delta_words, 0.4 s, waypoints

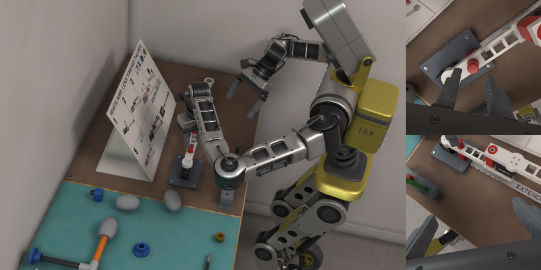R 252 1192 1448, -45 83 -33, -57 3 82, 108. L 99 1259 1320, 0 100 0, 86 0 51, 34. Base. Camera 2219, 7 68 73, 99 -10 0

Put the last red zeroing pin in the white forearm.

L right 28 up 18 near 33 ccw 25
